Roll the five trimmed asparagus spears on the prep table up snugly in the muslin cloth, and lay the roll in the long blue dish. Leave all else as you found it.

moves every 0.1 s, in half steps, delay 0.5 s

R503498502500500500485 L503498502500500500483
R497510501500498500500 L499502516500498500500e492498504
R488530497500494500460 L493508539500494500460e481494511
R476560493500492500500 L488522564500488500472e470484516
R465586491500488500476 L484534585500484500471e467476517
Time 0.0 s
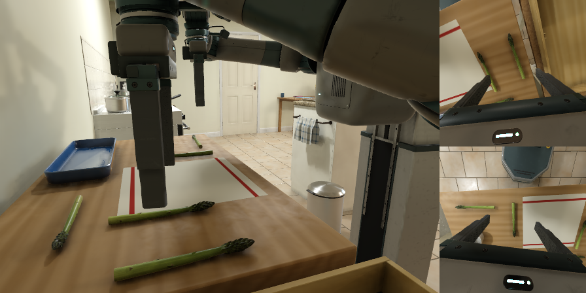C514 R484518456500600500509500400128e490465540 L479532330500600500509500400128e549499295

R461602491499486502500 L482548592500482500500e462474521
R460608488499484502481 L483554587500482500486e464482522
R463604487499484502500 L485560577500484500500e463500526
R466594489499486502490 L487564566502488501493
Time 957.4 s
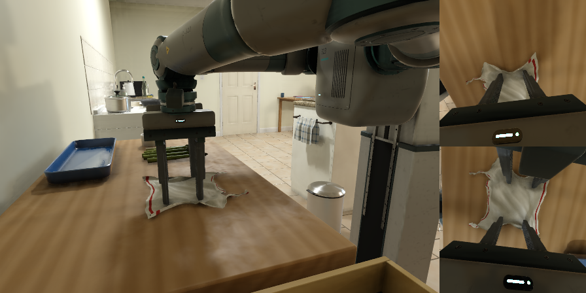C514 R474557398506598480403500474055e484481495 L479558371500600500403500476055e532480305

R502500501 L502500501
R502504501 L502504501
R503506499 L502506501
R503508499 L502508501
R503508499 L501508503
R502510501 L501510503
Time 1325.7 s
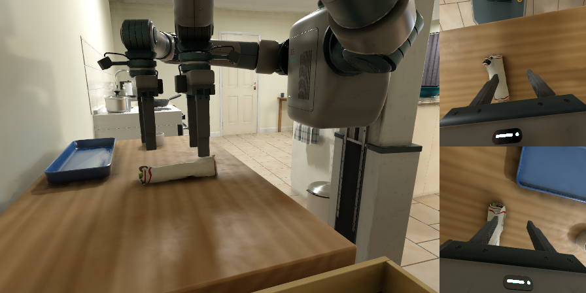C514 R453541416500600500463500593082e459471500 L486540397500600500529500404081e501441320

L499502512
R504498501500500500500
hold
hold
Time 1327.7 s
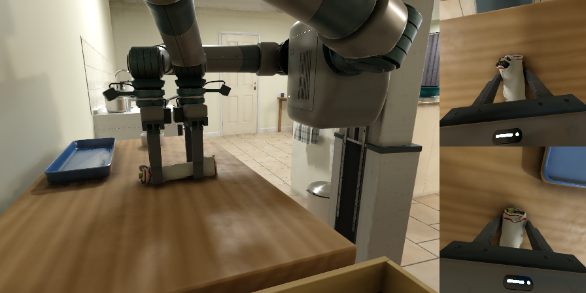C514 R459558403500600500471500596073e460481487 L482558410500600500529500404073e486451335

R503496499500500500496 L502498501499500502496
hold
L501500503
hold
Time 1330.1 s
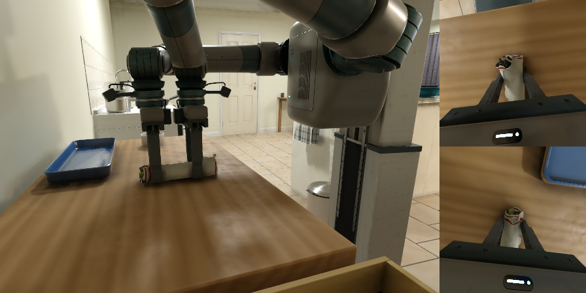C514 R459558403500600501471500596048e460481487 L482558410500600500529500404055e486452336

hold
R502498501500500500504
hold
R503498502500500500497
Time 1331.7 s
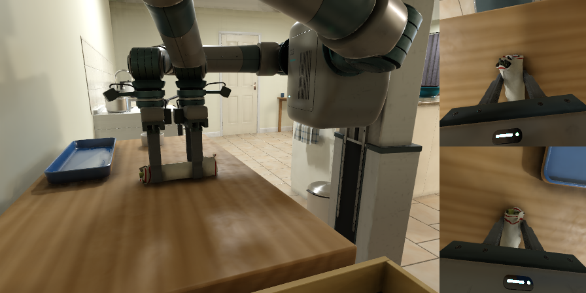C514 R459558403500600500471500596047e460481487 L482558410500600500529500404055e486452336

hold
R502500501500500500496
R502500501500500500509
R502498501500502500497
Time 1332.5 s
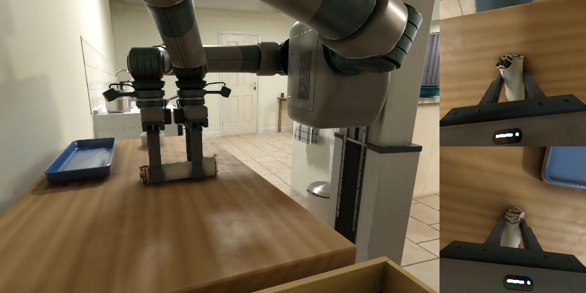C514 R459558403500600500470500596045e460481487 L482558410500600500529500404055e486452336

R501498503500500500509
hold
hold
hold
hold
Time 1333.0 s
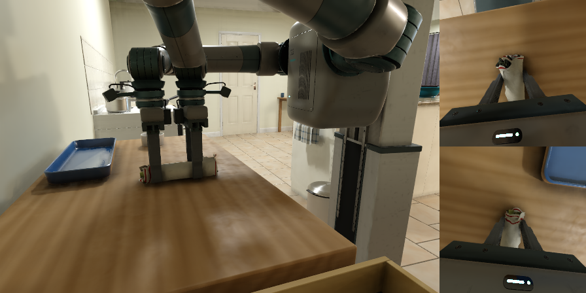C514 R459558403500600500471500596044e460481487 L482558410500600500529500404055e486452336

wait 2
R503496502 L502496501
R503494502 L502494501
R503492502 L501492503
R503490502 L501490503
R502488501 L503488502500500500497
R502488501 L503488502500500500496e502490504
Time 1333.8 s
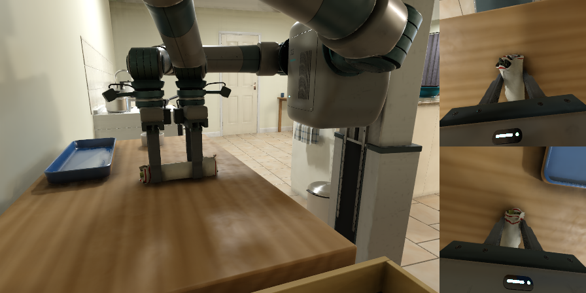C514 R459558403500600500471500596045e460481487 L482558410500600500529500404055e486452336

R502486501 L503488502
R502486501 L503486502
R502488501 L503486502
R502490501 L503488502
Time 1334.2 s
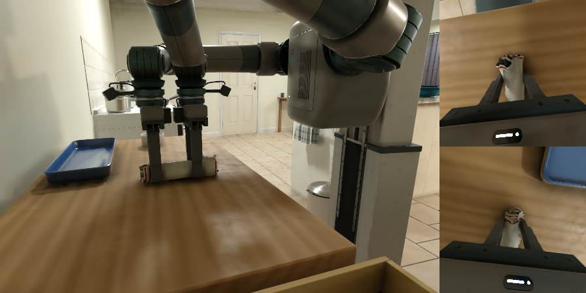C514 R459557403500600500471500596044e460480487 L482558410500600500529500404054e486451336

R503492502
hold
L501496503
hold
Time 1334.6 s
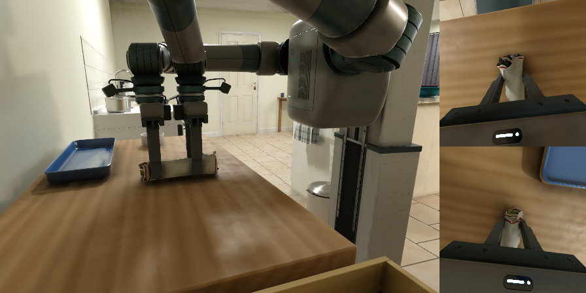C514 R459555403500600501471500596044e460479487 L482556410500600500529500404052e487449336

R502498501
hold
hold
hold
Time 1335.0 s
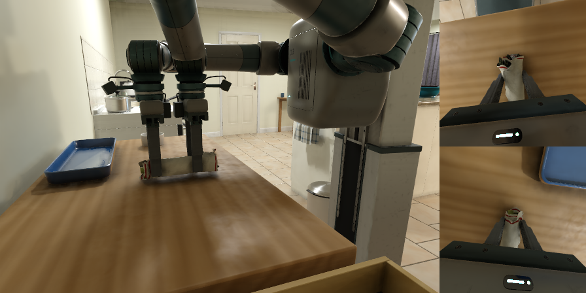C514 R459554403500600500471500596044e460479487 L482555411500600500529500404052e487448335

hold
hold
hold
hold
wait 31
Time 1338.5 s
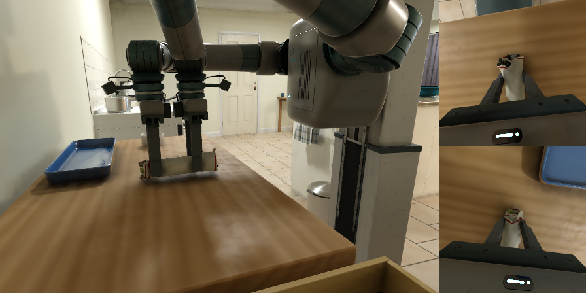C514 R459554403500600500471500596044e460479487 L482554411500600500529500404051e487448336

hold
hold
hold
hold
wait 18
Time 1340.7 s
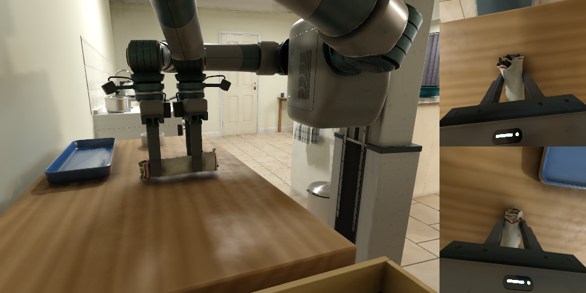C514 R459554403500600500471500596044e460479487 L482554411500600500529500404051e487448336

hold
hold
hold
hold
hold
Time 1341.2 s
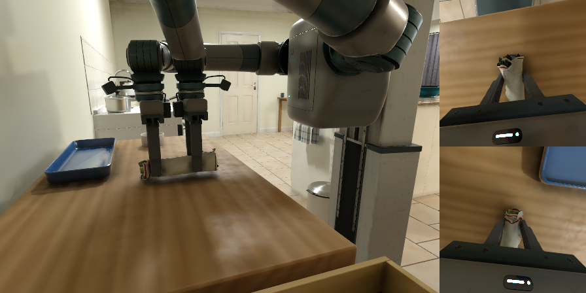C514 R459554403500600500471500596044e460479487 L482554411500600500529500404051e487448336

hold
hold
R503498502499500502497
R503498502499500502496 L502498501500500500497
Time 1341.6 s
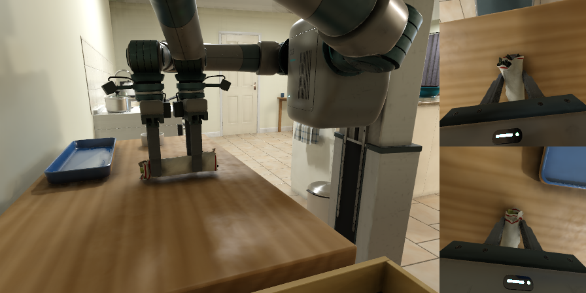C514 R459554403500600500471500596044e460479487 L482554411500600500529500404051e487448336

hold
R501498503500500500497 L503500502500500500497
hold
R502498501500500500497 L503500502500500500497
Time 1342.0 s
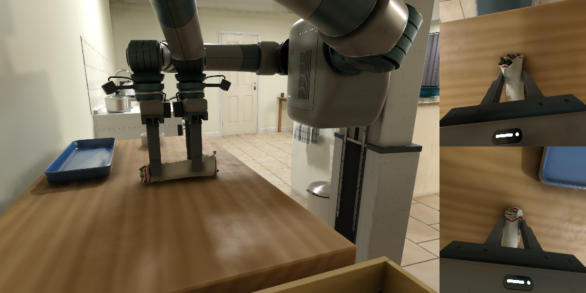C514 R459554403500600500471500596043e460479487 L482554411500600500529500404050e487448336

L502498501
hold
hold
hold
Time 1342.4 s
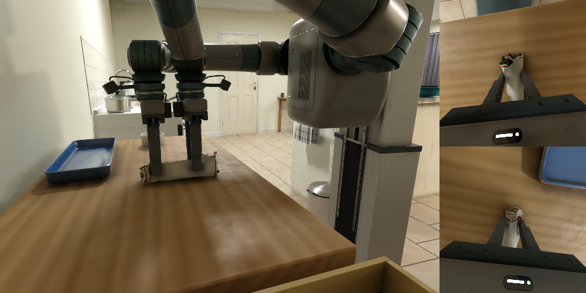C514 R459554403500600500471500596036e460479488 L482554411500600500529500404045e488448335

hold
R501498503500500500505 L502498501499500502504
hold
R501498503500500500497 L503498502500500500497
hold
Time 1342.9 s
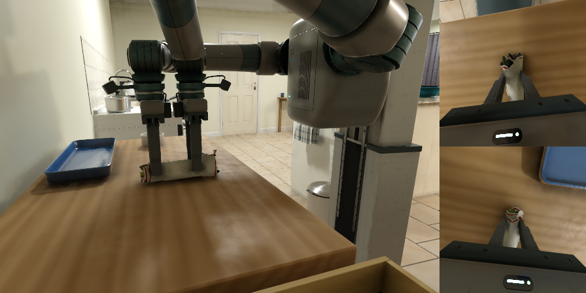C514 R459554403500600500471500596033e460479487 L482554411500600500529500404042e488448335

hold
hold
R503498502
R503496502
R503492502 L502494501
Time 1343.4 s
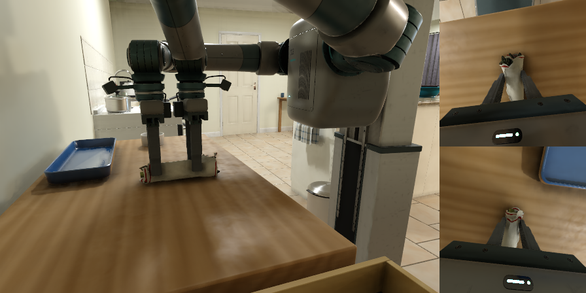C514 R459554403500600500471500596036e460479487 L482554410500600500529500404046e488448335

R502498501 L502498501
hold
hold
hold
hold
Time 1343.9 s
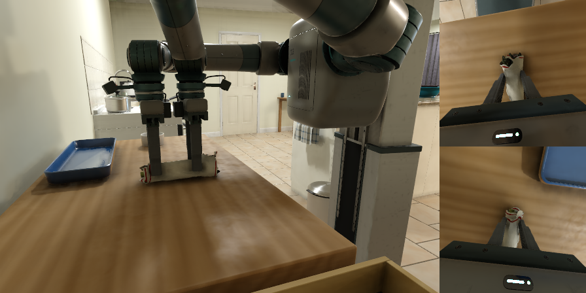C514 R459554403500600500471500596036e460479488 L482554411500600500529500404043e488448335

hold
hold
hold
hold
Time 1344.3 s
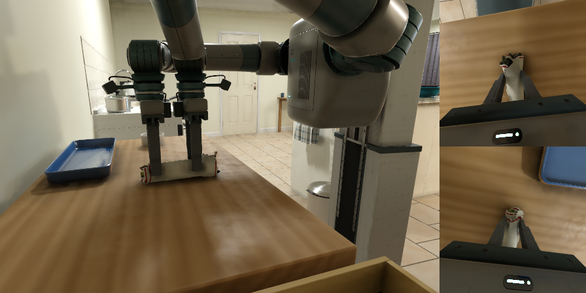C514 R459554403500600500471500596036e460479487 L482554410500600500529500404043e488448335

hold
hold
hold
hold
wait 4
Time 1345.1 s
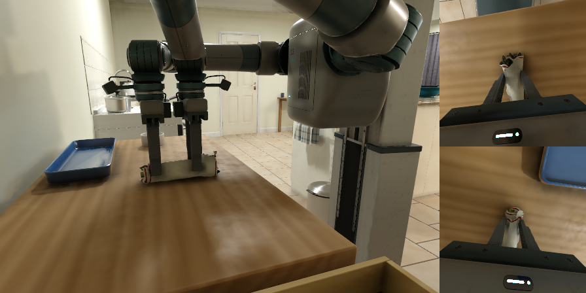C514 R459554403500600500471500596036e460479487 L482554411500600500529500404043e488448335

hold
hold
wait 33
R501498503500500500507 L503498502500500500506
hold
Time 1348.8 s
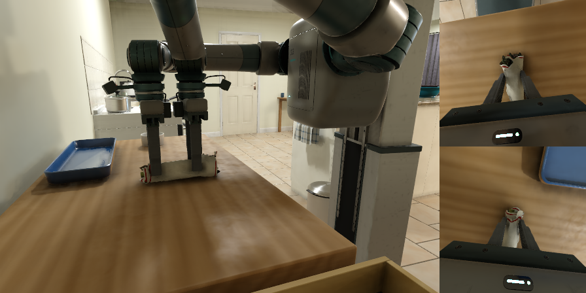C514 R459554403500600500471500596036e460479487 L482554411500600500529500404043e488448335

R501498503500500500497
R503498502500500500490
hold
R503498502500500500510
R502498501
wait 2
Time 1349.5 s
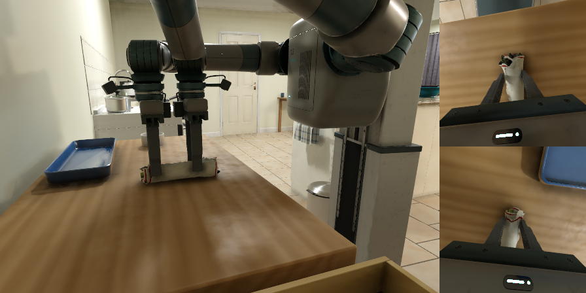C514 R459554403500600500471500596041e460479487 L482554411500600500529500404049e488448335

hold
hold
hold
hold
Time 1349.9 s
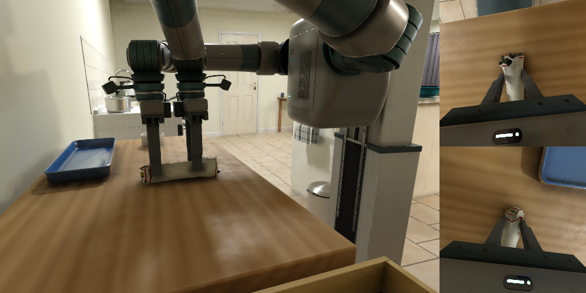C514 R459554403500600501471499596043e460479487 L482554411500600500529500404049e488448335

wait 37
R503498502500500500510 L501500503500500500508
hold
hold
L502498501
hold
hold
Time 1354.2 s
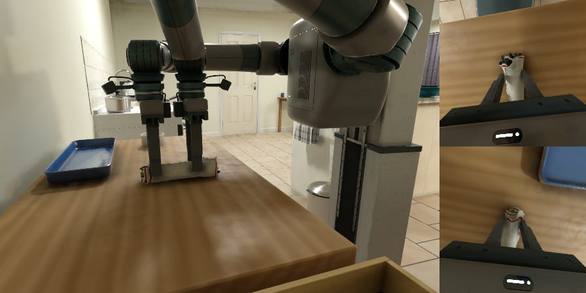C514 R459554403500600501471499596043e460479487 L482554411500600500529500404049e488448335

R502498501499500502511 L502498501499500502509
hold
R501498503500500500510 L503498502500500500508
R501498503500500500500
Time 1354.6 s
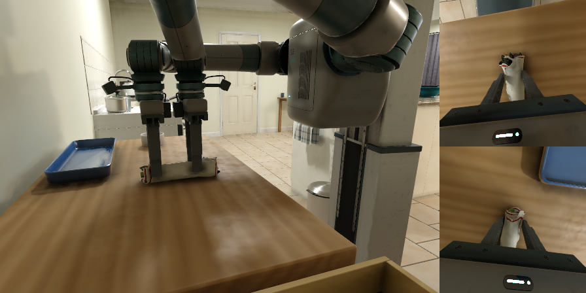C514 R459554403500600501471499596053e460479487 L482554411500600500529500404057e488449335

hold
hold
hold
hold
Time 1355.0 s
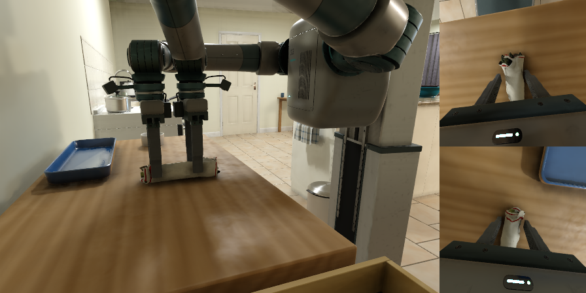C514 R459554403499600500471500596074e460479487 L482554410500600500529500404074e488448335

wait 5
R500500500500500500497 L498502499500500500497
R498504496500500500509 L496504495500500500496
R496510495500500500497 L493510493
R496514495 L493512493499500502497
R495514497 L493514496
R497514498 L496512499499500502497
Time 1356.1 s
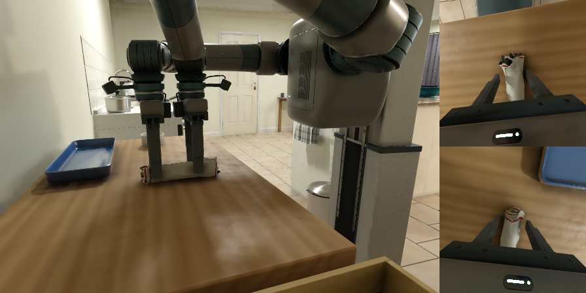C514 R459554403500600500471499596073e460479487 L482554411500600500529500404074e488449335

R499510502 L499510502500500500500
R501508503499500502497 L501508503
L502504501
hold
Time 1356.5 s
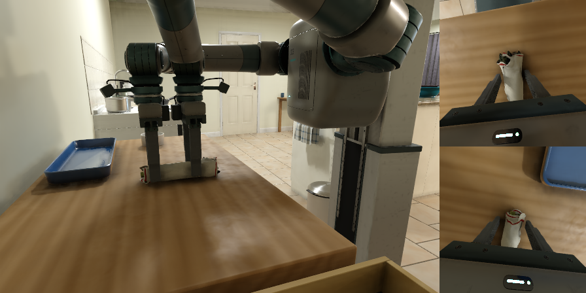C514 R458556402500600501471499596073e460480486 L481556409500600500529500404067e488450334

hold
hold
hold
hold
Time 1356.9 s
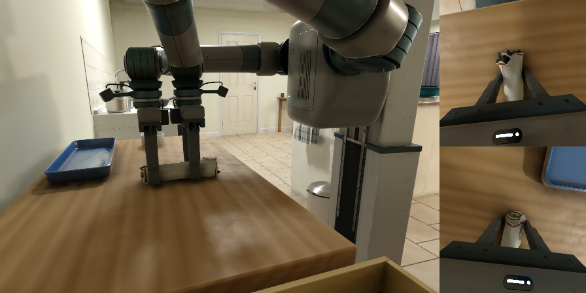C514 R457558402499600500471499596065e460481486 L480558409500600500529500404064e487451334

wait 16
R502498501500500500497 L502498501500500500497
R502498501500500500509 L502498501500500500496
R502498501500500500497
hold
hold
hold
hold
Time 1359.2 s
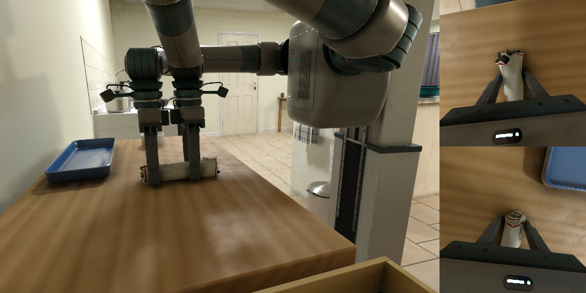C514 R457558402499600500471500596063e460481486 L480558409500600500529500404061e487452334

R503498502500500500497 L502498504500500500503
L502498504500500500497
R503498502500500500497 L502498504500500500497
L502498501500500500497
R502498501500500500497 L502498501499500502497
hold
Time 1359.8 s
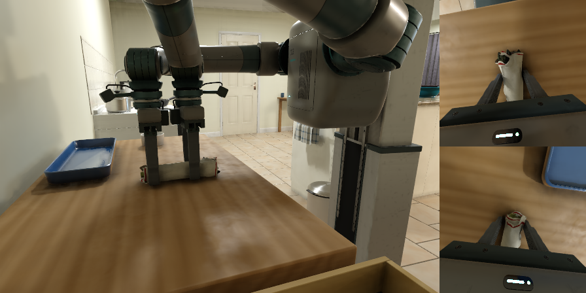C514 R457559402499600500471500596057e460481486 L480558409500600500529500404061e487452334

L502498501500500500497
hold
R501498503500500500497 L502500501500500500497
R501498503500500500496
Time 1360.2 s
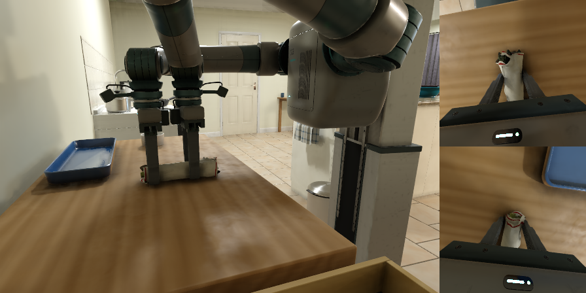C514 R457559402499600500471499596051e460481486 L480558409500600501529500404054e487452334

hold
hold
R503498502500500500497 L502498504500500500497
R503498502500500500496 L502498504500500500496
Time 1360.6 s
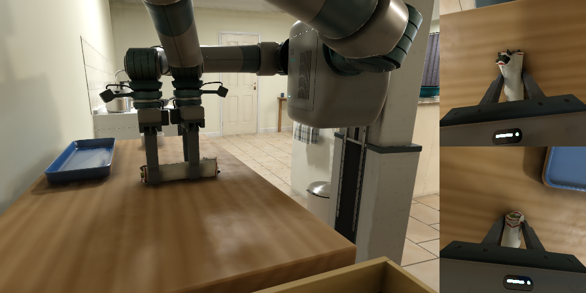C514 R457559402500600501471499596048e460481486 L480558409500600500529500404050e487452334

hold
L502498501
R502498501
L502498501500500500497
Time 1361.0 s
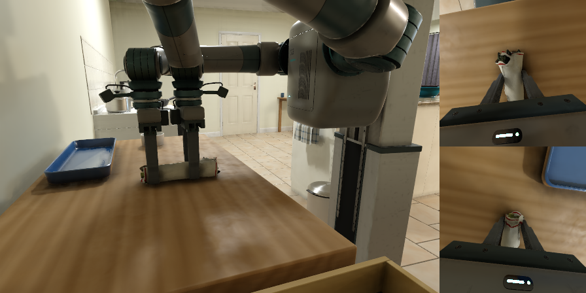C514 R457559402500600501471499596045e460481486 L480558409500600500529500404048e487452334

L502498501500500500496
L502498501500500500509
hold
hold
hold
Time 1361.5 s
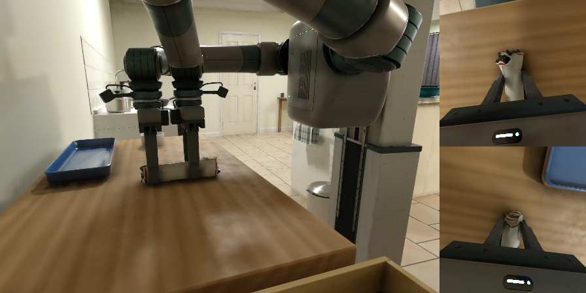C514 R457559402500600501471499596044e460481486 L480558409500600500529500404046e487452334

hold
R502496501 L502494504
R501490503 L501490503
R496480507499504502500 L497480505500502500500
R488468514499508502500 L491470506500506500500
R477458523500514500500 L482460509500514500500
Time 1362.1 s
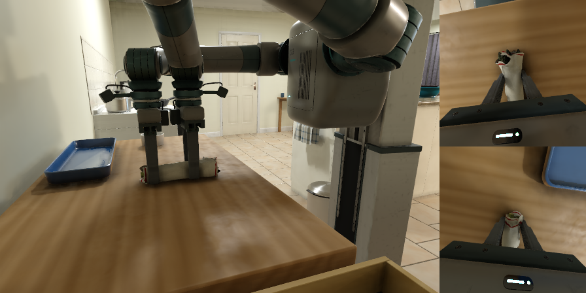C514 R457559402500600501471499596045e460481486 L480558409500600500529500404046e487452334

R465452534500522500500 L471454514500522500500
R450452543500530500500 L458452520498530499500
R438452553498538499500 L445452526497538501500e493482524
R430458562500544500500 L433460528499544502500e489490527
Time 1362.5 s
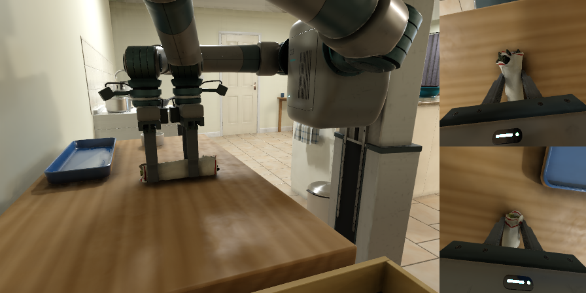C514 R457557402499600500472499596045e460481486 L480557409500600500528500404046e487451334

R426468568500546500500 L428468529500548500500e484502531
R427480569500548500500 L423480528500548500500e479514532
R427488569500550500500 L421488529500550500500e476522537
R427494569500550500500 L420494530500550500500e474526538
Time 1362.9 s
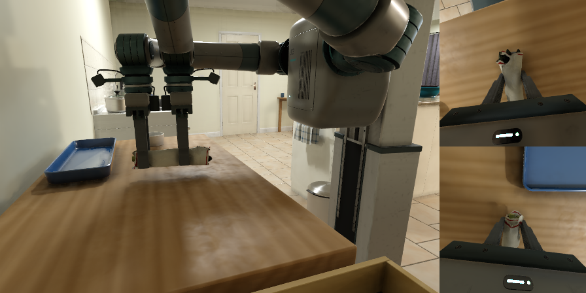C514 R450549407500600501485499599045e460476491 L474549411501600500515500401046e488448334

R427498569500550500500 L415494530501550503500e474526543
R430498569500550500500 L415496530501550503500
R431498567502550501500 L412498530501550503500
R433498568502550501500 L411498532499550502500
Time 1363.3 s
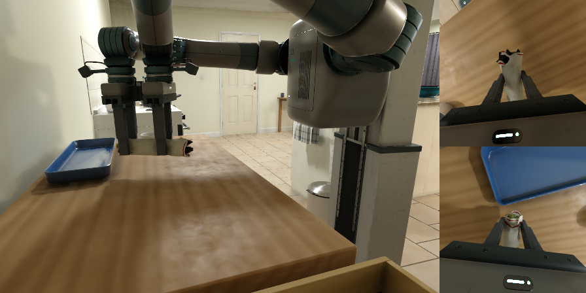C514 R437545418500600500512500599045e459473499 L461545415501600500487500401046e486447339

R434496567501550503500 L408498533499550502500
R434496567499550502500 L408498533501550503500
R437496566499550502500 L408498533501550503500e473536569
R439498563500550500500 L408498533501550503500e475532577
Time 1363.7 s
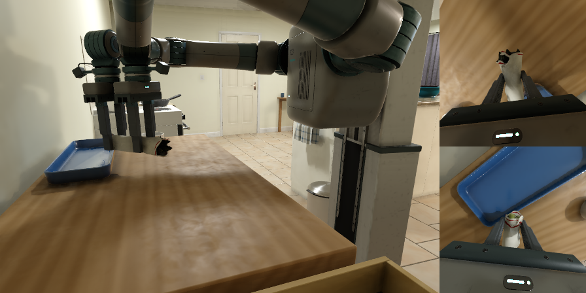C514 R425544430501600500541500591045e459473507 L447544420501600500459500409046e482451346

R442500562500550500500 L410496534499548502500
R444502559502548501500 L412500535499548502500
R446504555502546501500 L415504534501546503500
R453510548502542501500 L424510531501542503500
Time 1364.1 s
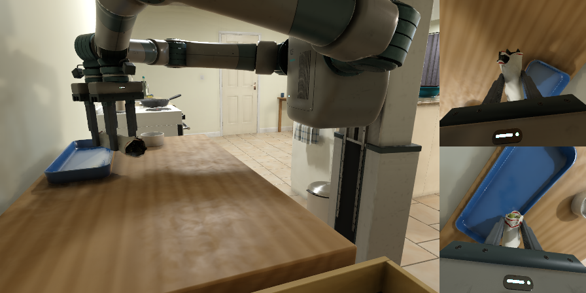C514 R413544441501600500565500576045e459474512 L431544425501600499434500425046e477457355

R459516543500536500500 L433516528501536503500
R469524532499528502500 L447524522499530502500
R476530525501522503500 L458532516498522503500
R487534516502514501500 L472536510498514503500
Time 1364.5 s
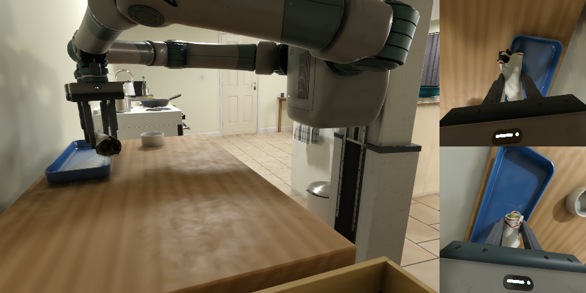C514 R402545451501600500584499554045e459474514 L415544431502600499416501446046e473462368

R492534509502510501500 L485536504501508503500
R498532503 L494532501
R500528500 L498526499
R503520499 L501518498
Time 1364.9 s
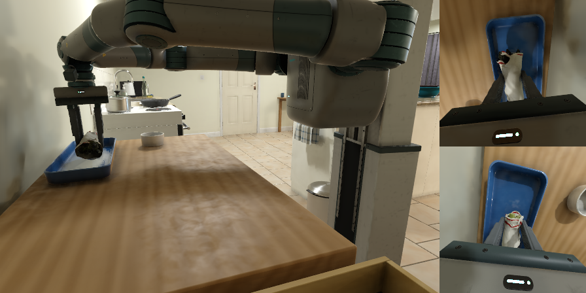C514 R395548458501600499593499536045e459476514 L404547436501600499406501465046e471470382

R503512499 L503512499499500502500
hold
hold
L504500498
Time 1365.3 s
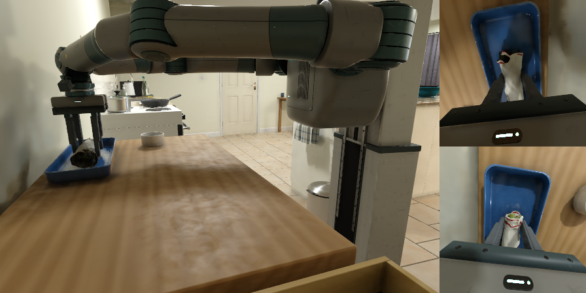C514 R393554460501600500595499531045e459480514 L401554437501600499405500469046e470476388

hold
hold
hold
hold
